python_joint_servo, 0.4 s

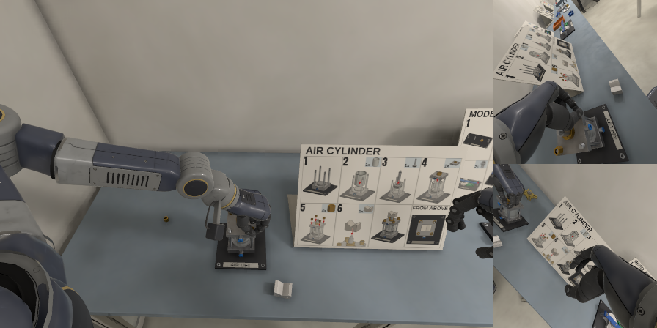R joints 80 69 -56 116 85 -92 -2, 402 -295 290, 0 0 -100, 87 50 0, 34, tips 15 22 125, 23 71 125, 6 71 125, -10 41 66, -21 39 60. L joints 49 94 -113 111 89 -30 -6, 409 82 128, 0 1 -100, -42 91 1, 0, tips 22 -45 121, 17 -54 124, 6 -43 68, -9 -40 60, -21 -39 55. Torso joints 654. Base. Head 15 45. Camera 110 18 667, 68 18 -71, 26 -97 0
right.servo_j([1.389, 1.210, -0.969, 2.019, 1.484, -1.611, -0.036])
right.gripper.move(0.034)
right.move_thumb(0.015, 0.022, 0.125)
right.move_index(0.023, 0.071, 0.125)
right.move_middle(0.006, 0.071, 0.125)
right.move_ring(-0.010, 0.041, 0.066)
right.move_little(-0.021, 0.039, 0.060)
left.servo_j([0.851, 1.638, -1.976, 1.933, 1.554, -0.530, -0.103])
left.gripper.move(0.000)
left.move_thumb(0.022, -0.045, 0.121)
left.move_index(0.017, -0.054, 0.124)
left.move_middle(0.006, -0.043, 0.068)
left.move_ring(-0.009, -0.040, 0.060)
left.move_little(-0.021, -0.039, 0.055)
torso.move(0.654)
base.move(0.000, 0.000, 0.000)
head.move(0.263, 0.787)

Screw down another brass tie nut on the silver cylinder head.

right.servo_j([1.387, 1.206, -0.974, 2.014, 1.479, -1.608, -0.041])
right.move_ring(-0.010, 0.041, 0.065)
left.servo_j([0.840, 1.392, -1.746, 1.708, 1.860, -0.970, -0.907])
left.move_thumb(0.016, -0.047, 0.121)
left.move_index(0.017, -0.050, 0.122)
left.move_middle(0.006, -0.043, 0.070)
left.move_ring(-0.009, -0.040, 0.061)
left.move_little(-0.020, -0.039, 0.055)
torso.move(0.655)
head.move(0.263, 0.784)
